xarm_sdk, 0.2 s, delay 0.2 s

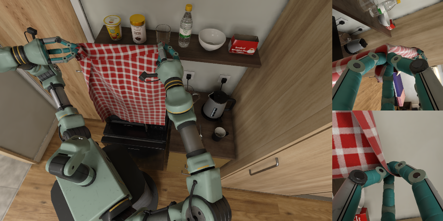R 479 139 781, 43 90 9, 49 -31 81, 0, tips 0 -2 145, 8 4 149, -5 5 148. L 234 385 736, 97 -19 -16, 18 11 98, 1, tips 0 6 147, 6 -7 148, -9 -5 147. Camera 174 -247 1173, 34 39 -86, 79 -62 3
right.set_servo_cartesian([478.7, 139.0, 780.6, 83.6, -35.0, 158.3])
right.set_gripper_position(0)
right.move_thumb(0.0, -2.0, 145.5)
right.move_index(8.0, 4.0, 149.0)
right.move_middle(-4.6, 5.2, 148.4)
left.set_servo_cartesian([233.8, 384.7, 735.9, 99.3, 8.0, 80.1])
left.set_gripper_position(7)
left.move_thumb(0.0, 6.2, 147.3)
left.move_index(5.8, -7.1, 147.9)
left.move_middle(-9.4, -4.6, 146.9)

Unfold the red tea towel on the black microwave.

right.set_servo_cartesian([521.3, 180.8, 760.6, 82.2, -35.1, 159.1])
right.set_gripper_position(329)
right.move_thumb(0.0, 27.5, 122.3)
right.move_index(-34.0, -19.8, 105.0)
right.move_middle(34.3, -20.3, 105.5)
left.set_servo_cartesian([276.6, 426.9, 716.0, 100.5, 8.0, 83.1])
left.set_gripper_position(292)
left.move_thumb(0.0, -26.6, 121.2)
left.move_index(-32.0, 18.5, 106.6)
left.move_middle(29.0, 16.9, 109.5)
